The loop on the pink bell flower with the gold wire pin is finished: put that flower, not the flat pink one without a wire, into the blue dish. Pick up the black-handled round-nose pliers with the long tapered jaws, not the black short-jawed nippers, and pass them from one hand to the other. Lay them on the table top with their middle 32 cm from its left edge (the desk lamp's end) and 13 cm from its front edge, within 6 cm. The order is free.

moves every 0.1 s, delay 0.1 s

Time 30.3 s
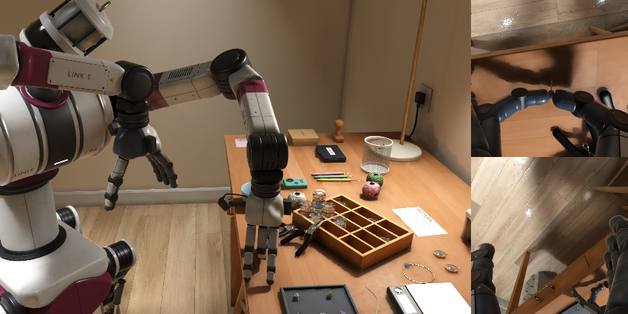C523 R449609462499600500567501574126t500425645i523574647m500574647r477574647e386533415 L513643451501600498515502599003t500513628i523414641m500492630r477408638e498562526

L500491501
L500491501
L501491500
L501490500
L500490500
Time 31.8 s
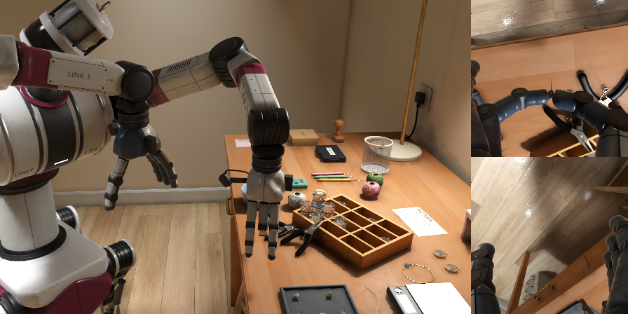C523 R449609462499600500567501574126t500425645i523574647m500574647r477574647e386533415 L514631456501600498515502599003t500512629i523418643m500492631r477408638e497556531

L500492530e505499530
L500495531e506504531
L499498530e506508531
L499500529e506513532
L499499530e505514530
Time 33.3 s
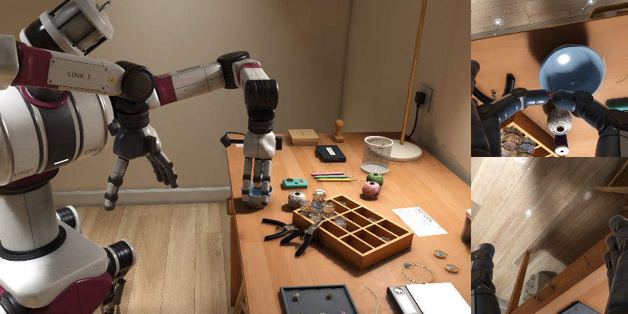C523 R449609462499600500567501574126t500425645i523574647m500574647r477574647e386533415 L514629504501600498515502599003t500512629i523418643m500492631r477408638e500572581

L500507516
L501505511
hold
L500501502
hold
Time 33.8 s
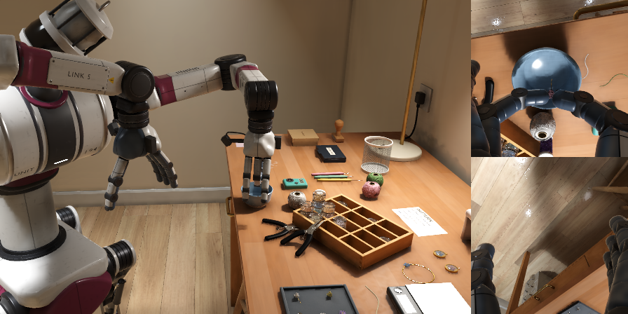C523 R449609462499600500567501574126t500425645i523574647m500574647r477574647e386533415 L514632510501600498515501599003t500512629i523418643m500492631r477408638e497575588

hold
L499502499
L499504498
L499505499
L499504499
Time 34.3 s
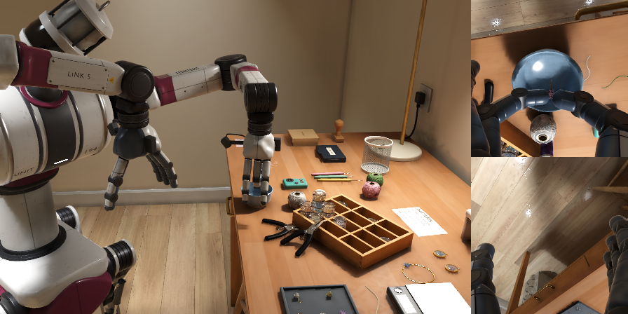C523 R449609462499600500567501574126t500425645i523574647m500574647r477574647e386533415 L514633510501600499515501599003t500512629i523418643m500492631r477408638e497575588

hold
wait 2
L500500500t500499500m500503498
Lt500499500m500501500
Lt500502500m500498500
Lt500503500m500497500
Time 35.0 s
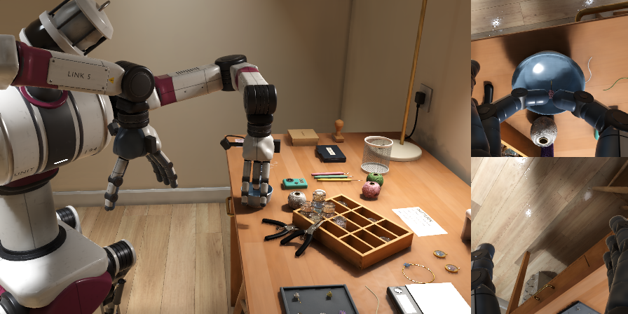C523 R449609462499600500567501574126t500425645i523574647m500574647r477574647e386533415 L514634510501600499515501599003t500513629i523418643m500492631r477408638e498575588

Lt500505500m500496500
Lt500508500i500494497m500491500r500497498
Lt500505500i500489494r500494495
Li500488492r500491493
Li500488492
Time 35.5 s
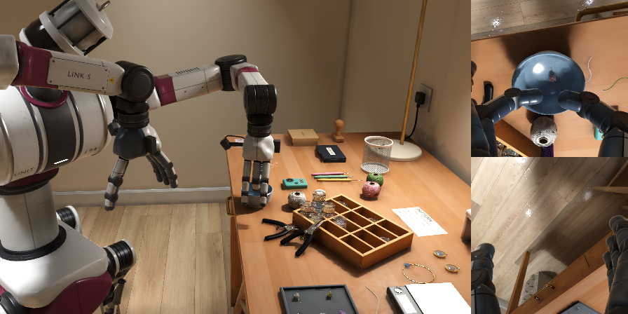C523 R449609462499600500567501574126t500425645i523574647m500574647r477574647e386533415 L514634510501600499515501599017t500519629i523413640m500484631r477407637e498575588

Li500491493r500493494
hold
Li500495496r500497497
Lr500496497
hold
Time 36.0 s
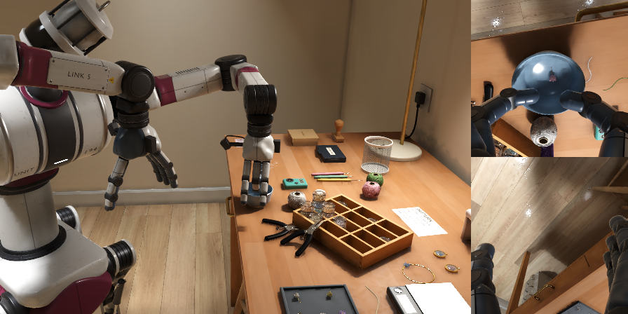C523 R449609462499600500567501574126t500425645i523574647m500574647r477574647e386533415 L514634510501600499515501599021t500520629i523399630m500481631r477401632e498575588

Li500499499
Lr500499499
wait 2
Ri500502499r500502499
Ri500510496r500510496
Ri500517491r500517491
Ri500516492r500516492
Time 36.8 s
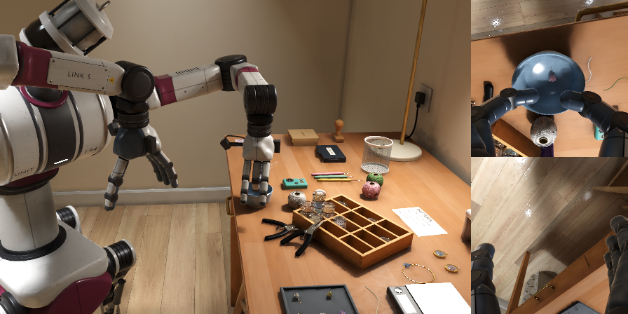C523 R449609462499600500567501574126t500425645i523579645m500574647r477579645e386533415 L514634510501600499515501599021t500520629i523398629m500481631r477397629e498575588

Ri500516490r500516490
Ri500513491r500513491
hold
Ri500505496r500505496
Ri500504496r500504496
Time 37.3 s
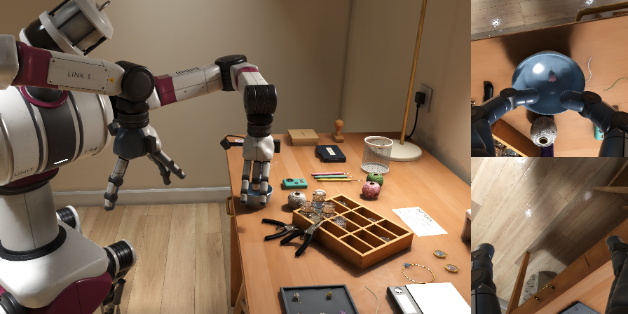C523 R449609462499600500567501574126t500424645i523599633m500574647r477599633e386533415 L514634510501600499515501599021t500520629i523398629m500481631r477397629e498575588

R501500500500501500500t500509500i500503497m500492500r500503497 L500497500
R503500499501503500500t500512500m500488500e502507494 L501491501
R505500498503505500500t500511500m500489500e504513490 L502482501
R507500496504507500500t500509499m500490499e504516487 L503474500
R510500496505510500500t500508499m500489499e504518486 L503471499500499502500
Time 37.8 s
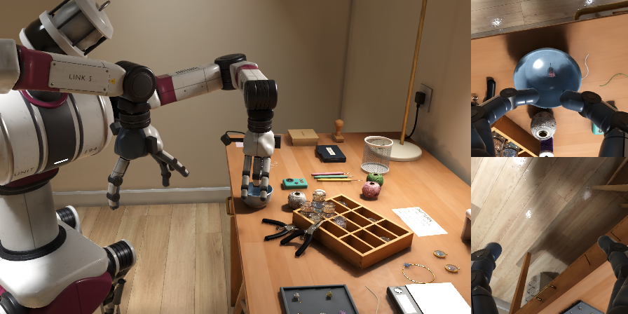C523 R450609461499600502570500571110t500435646i523602629m500563647r477602629e387536413 L514630510501600498515501599021t500520629i523398629m500481631r477397629e497574588

R513500496506512499500t500507500m500489500e505521486 L501472500499497504500
R514501496507512499500t500506500m500488500e505521486 L501478500497496507500
R515501495507512500500t500507500m500488500e505522487 L503483499496495510500
R513500497507513500500t500508500m500495500e504522488 L502484500495494511500
R514501497507513499500t500509500m500495500e504520490 L502486500495493512500
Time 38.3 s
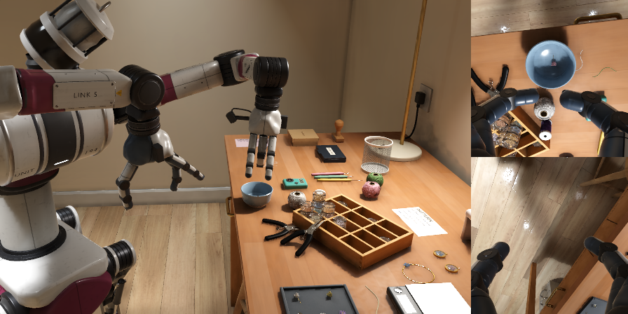C523 R457609459501599514585491552082t500445645i523603629m500544646r477603629e390549404 L515616510489599493508508599021t500520629i523398629m500481631r477397629e497571587

R515500497506513499500t500509500m500497500 L502487500495493513500
R515501497506513499500t500509500 L502488500495493513500
R516500497507512499500t500501500i500499501m500493500r500499501 L503487499495493512500
R517499497507512499500t500511499i500495504m500476496r500495504 L503486499495493512500
R518500497507513499500t500502499i500501500m500501500r500501500 L503488499495493512500
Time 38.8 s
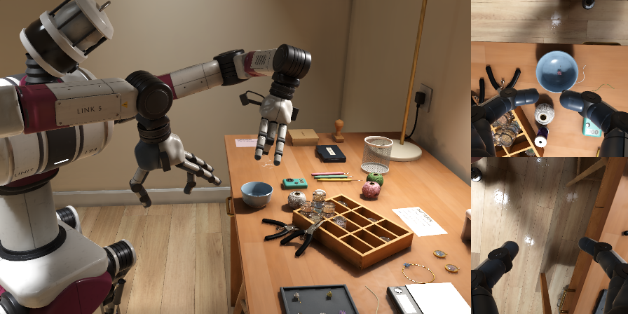C523 R465609457507597524594486532068t500454645i523603629m500540647r477603629e391553403 L515609509470594483494516598021t500520629i523398629m500481631r477397629e497571587

R518501497507513500500t500503500i500501499m500506501r500501499 L502489500495493512500
R518501497507513500500 L501490499495493512500
R518501497506513499500 L502490498495493512500
R518501497506512499500m500502500e503510498 L502491499495493512500
R518501498507512499500e503510498 L501491500495493512500
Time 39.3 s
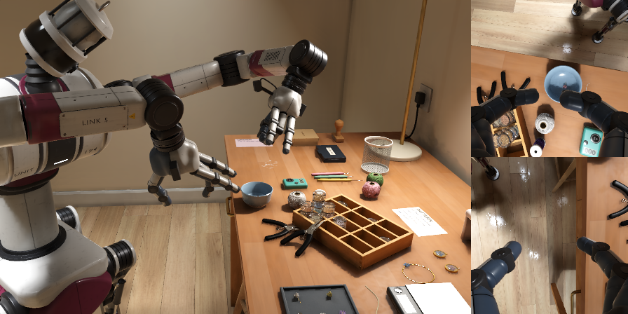C523 R475610455515593534598482504064t500458645i523602629m500540647r477602629e393557402 L516602508452582468475522594021t500520629i523398629m500481631r477397629e497572587

R518502499507513499500e503508499 L501491499495493512500
R519502499507513499500e502505500 L501492499495493513500
R519502498507513499500e504505501 L500492499495493513500
R519501498506513499500e504506501 L500493498495493512500
R519501498506512499500e505506502 L500494498495494512500
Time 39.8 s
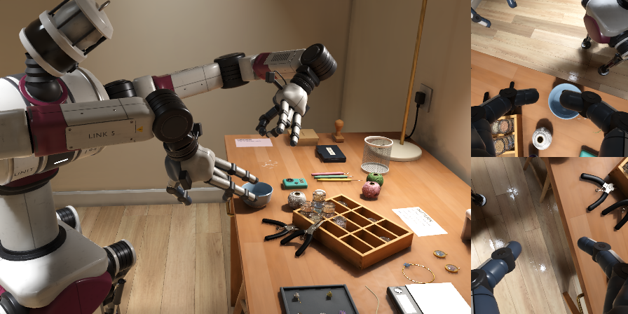C523 R484611454524588541597482481065t500458645i523602629m500540647r477602629e395560403 L515597507441567456460522589021t500520629i523398629m500481631r477397629e497574588

R520502498507512499500 L500494498495494512500
R520504498507513499500 L500495497495493512500
R521505499507513499500 L500496496494493512500
R522506499507513499500 L500497497494493513500
R523507500506513499500 L499497497495493513500
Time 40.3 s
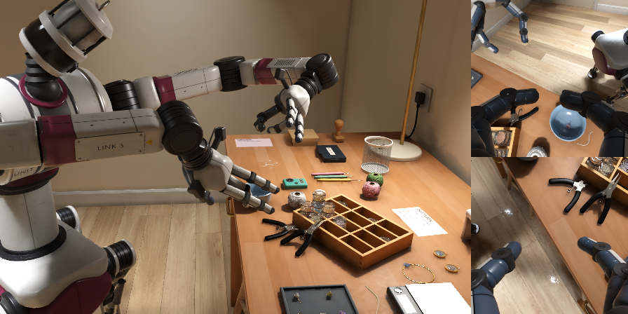C523 R495612453535582544589485457065t500458645i523602629m500540647r477602629e398563404 L515593505434549443445519581021t500520629i523398629m500481631r477397629e497577590

R523509500506513499500 L498497497495493512500
R524511501507513499500 L499497497495493512500
R525511500507513499500 L499498496495493512500
R525511500506513499500 L499499495495493512500
R525511501506513499500 L498499496494493512500
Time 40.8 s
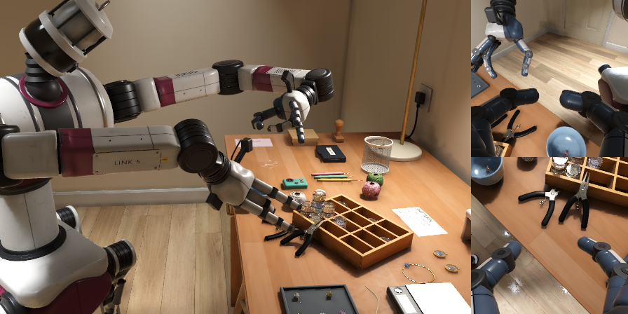C523 R508617453546577545576491436065t500458645i523602629m500540647r477602629e404568408 L514591503433528431431512571021t500520629i523398629m500481631r477397629e495581595

R527511502507513499500 L498499496494493512500
R526512502506512499500 L498500496495493512500
R522511502505511499500 L497500495496494511500
R517509502504509499500 L497500497496495508500
R512506501503507499500 L498500498497496506500
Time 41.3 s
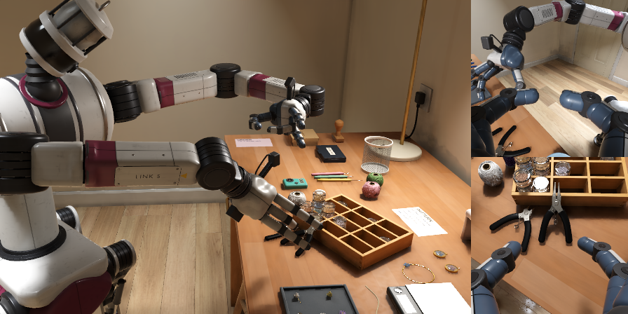C523 R522624454558571541558500419065t500458645i523602629m500540647r477602629e411574417 L513589499439506421421501561021t500520629i523398629m500481631r477397629e491585600

R507504501502504499500 L499501499498498504500
R503501500
hold
R500500500
hold
R501501500
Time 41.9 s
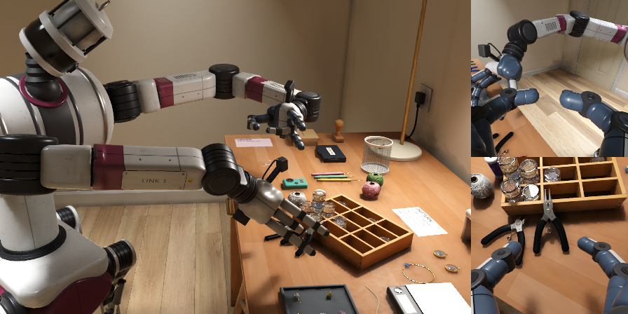C523 R525625454560569540554501416065t500458645i523602629m500540647r477602629e412575418 L513590499441501419419498559021t500520629i523398629m500481631r477397629e491585601

R502502501
R503504503
R505506503
R506507503
R506509504
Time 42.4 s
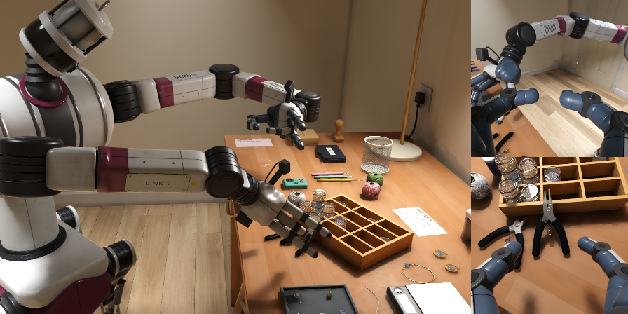C523 R527627455560569540554501416065t500458645i523602629m500540647r477602629e414577420 L513590499441501419419498559021t500520629i523398629m500481631r477397629e491585601

R506510505
R507511504
R507511503
R506511504501501500500
R505511504
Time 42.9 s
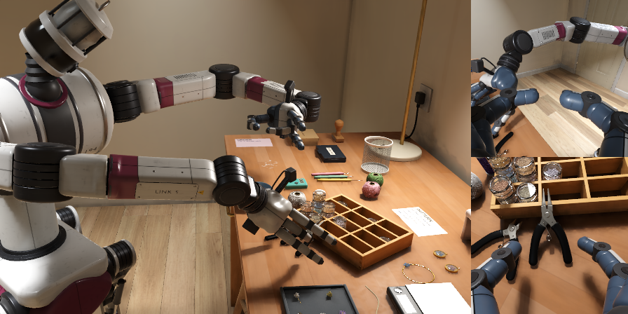C523 R530632457560569540554502416065t500458645i523602629m500540647r477602629e417581424 L513590499441501419419498559021t500520629i523398629m500481631r477397629e491585601

R505511504500500499500
R505511503
R504511503
R503509502
R502507500
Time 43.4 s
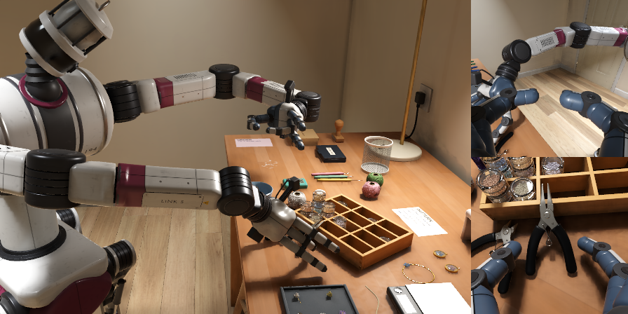C523 R533638459561569540554502416065t500458645i523602629m500540647r477602629e419586429 L513590499441501419419498559021t500520629i523398629m500481631r477397629e491585601

hold
R500501501
hold
hold
hold
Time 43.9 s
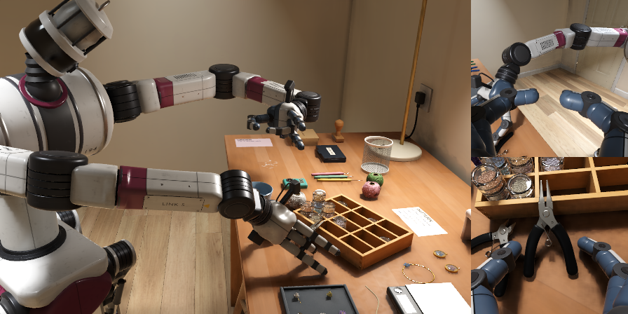C523 R533640459561569540554501416065t500458645i523602629m500540647r477602629e419588430 L513590499441501419419498559021t500520629i523398629m500481631r477397629e491585601

Rt500505500m500495500
hold
Rm500495500
Rt500505500m500495500
Rt500505500m500495500
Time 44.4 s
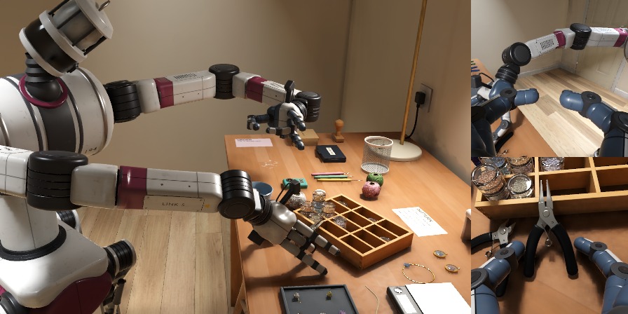C523 R533640459561569540554501416056t500462645i523602629m500536647r477602629e419588429 L513590499441501419419498559021t500520629i523398629m500481631r477397629e491585601

Rt500505500m500494500
Rt500505500m500494500
Rt500504499m500494499
Rt500510498i500496504m500485496r500496504
Rt500516495i500494505m500476492r500494505
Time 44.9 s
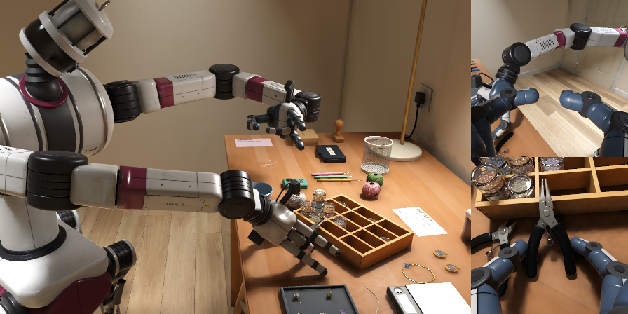C523 R533640459561569540554501416045t500467645i523602629m500529647r477602629e419588429 L513590499441501419419498559021t500520629i523398629m500481631r477397629e491585601

Rt500517495i500494505m500476492r500494505
Rt500519495i500494505m500475492r500494505
Ri500494505r500494505
Ri500493505r500494505
Rt500513497i500494504m500486496r500493505
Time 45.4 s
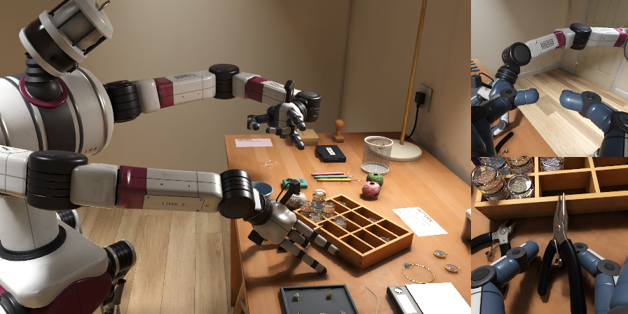C523 R533639459561569540554501416009t500482641i523594636m500508640r477596635e419588429 L513590499441501419419498559021t500520629i523398629m500481631r477397629e491585601

Rt500510498m500491498
Rt500509499i500495503m500493499r500494504
Rt500509498i500495503m500492498
Rt500509498i500495503m500490497r500494504
Rt500510497i500496502m500489496r500493504
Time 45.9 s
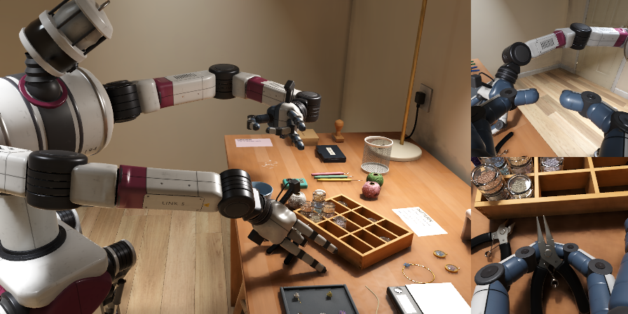C523 R533639459561569540554501416000t500489641i523586642m500502641r477593637e419587429 L513590499441501419419498559021t500520629i523398629m500481631r477397629e491585601

Rt500510496m500488495
Rt500512496i500498501m500487494r500493504
Ri500498501r500493504
Rt500512495i500497501m500486493
Rt500510495i500499500m500488494r500495503
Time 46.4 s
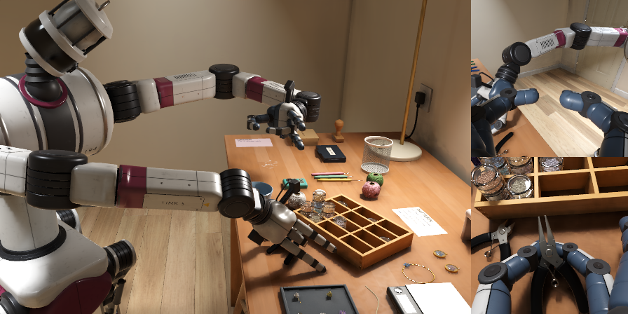C523 R533639459561569539554500416000t500490643i523582644m500503642r477591638e419587429 L513590499441501419419498559021t500520629i523398629m500481631r477397629e491585601

Rt500499499i500509495m500501500r500502499
Rt500486502i500516490m500518504r500507495
Rt500481502i500516490m500525504r500507495
Ri500513491r500506496
Ri500509493r500507495
Rr500507494
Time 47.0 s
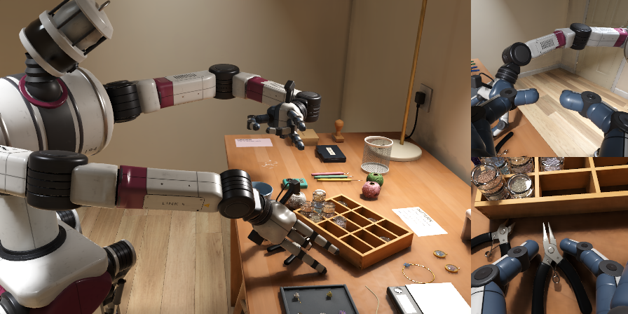C523 R533640459561569540554501416029t500476645i523598633m500523646r477598633e419588429 L513590499441501419419498559021t500520629i523398629m500481631r477397629e491585601

Rr500504496
Rr500501498
hold
hold
Rr500501500
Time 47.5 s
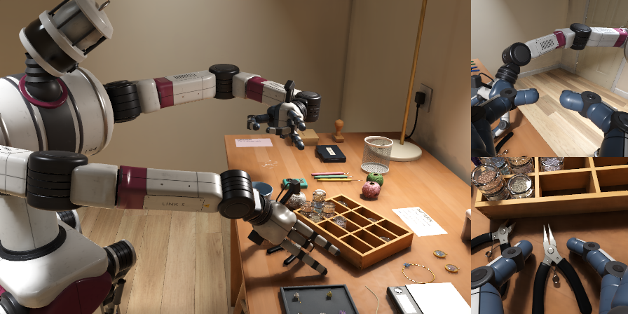C523 R533639459561569540554501416039t500471645i523602630m500528646r477602629e419588429 L513590499441501419419498559021t500520629i523398629m500481631r477397629e491585601

hold
hold
R498499498500500501500t500492500m500508500
R497498497499499501500t500485500m500514500
R495497495498498502500
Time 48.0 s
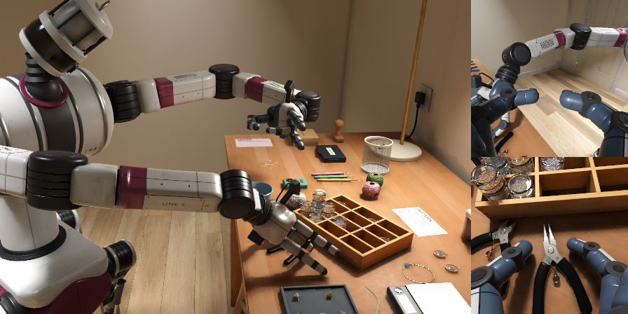C523 R533639458560569540554502416045t500468645i523602629m500531646r477603629e419587429 L513590499441501419419498559021t500520629i523398629m500481631r477397629e491585601

R494496494498497503500
R493496493498496503500
R492497492498496504500t500498500
R492498492497497504500
R492499492497497504500
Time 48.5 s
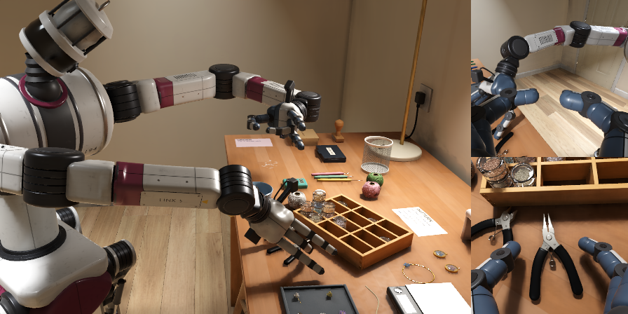C523 R529638455554574541559502419067t500457645i523602629m500541646r477603629e418585428 L513590499441501419419498559021t500520629i523398629m500481631r477397629e491585601

R492500493497496504500
R493501493497496504500
R494502495497497504500
R495503495497498504500
R496503497
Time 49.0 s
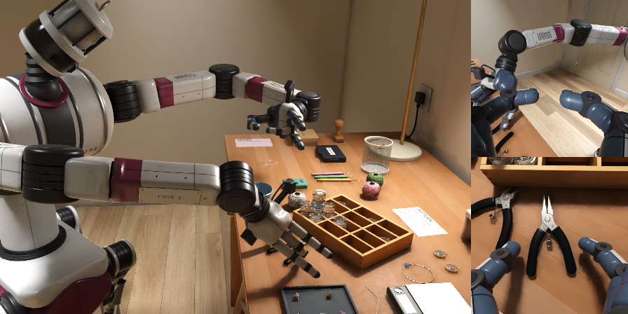C523 R525638452547579540563502423067t500456645i523602629m500541646r477603629e419584428 L513590499441501419419498559021t500520629i523398629m500481631r477397629e491585601

R498503498498499502500
R499502499499499501500
hold
hold
hold
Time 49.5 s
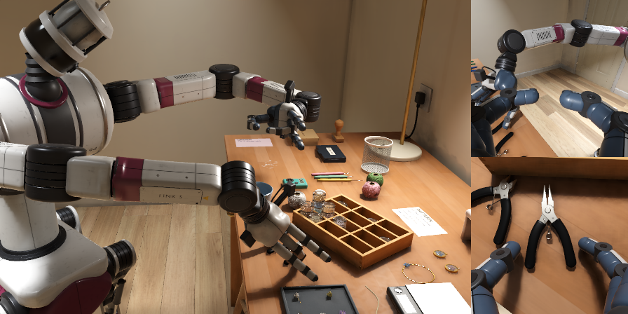C523 R524639451544581539565502424067t500456645i523602629m500541646r477603629e419584429 L513590499441501419419498559021t500520629i523398629m500481631r477397629e491585601

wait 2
R500501500
hold
R500502500
R500502500
R500503500
R500503499
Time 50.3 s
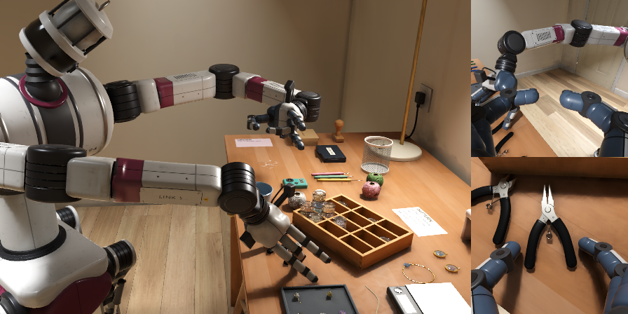C523 R524640451543581539565502424067t500456645i523602629m500541646r477603629e419584429 L513590499441501419419498559021t500520629i523398629m500481631r477397629e491585601

R500502499
R500500500
R500500500
hold
Rm500501501
hold
hold
Rt500505500m500495500
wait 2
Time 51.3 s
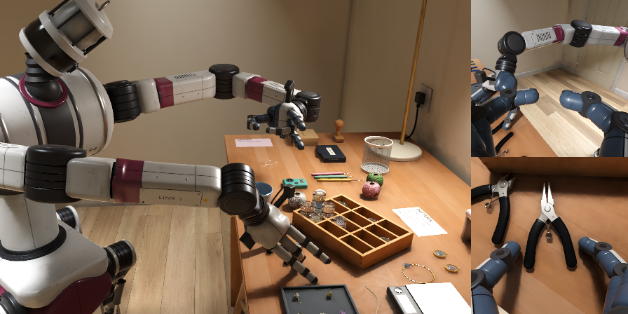C523 R524640450544581539565502424067t500457645i523602629m500541647r477603629e419585429 L513590499441501419419498559021t500520629i523398629m500481631r477397629e491585601

Rt500505500m500495500
Rt500505500m500495500
R500501500t500501500m500499500
Rt500504499i500499501m500494499r500499501
Rt500508499i500496504m500489498r500495504
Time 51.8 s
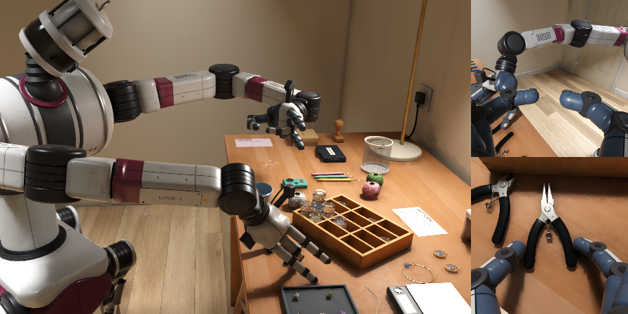C523 R524640450544581539565502424055t500463645i523602629m500535647r477603629e419585429 L513590499441501419419498559021t500520629i523398629m500481631r477397629e491585601

Ri500492507r500492507
hold
Rt500506499i500493505r500494505
Ri500496503m500497500
Rt500503500i500499501m500498500r500497502
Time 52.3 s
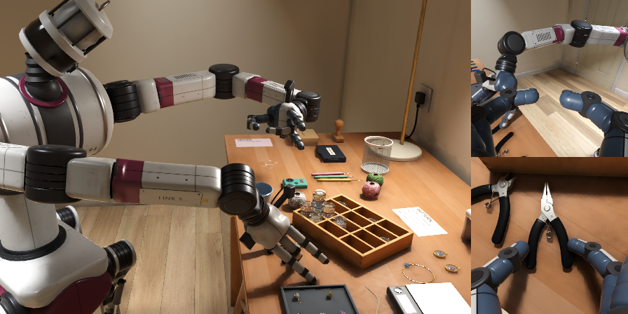C523 R524640450544581539565502424043t500468644i523593637m500528646r477596635e419585429 L513590499441501419419498559021t500520629i523398629m500481631r477397629e491585601

Ri500499500m500499500r500499500
R500502500t500501500i500502498r500501499
Ri500504497m500500501r500503497
Rt500501500i500503497r500504496
Ri500502498r500505496
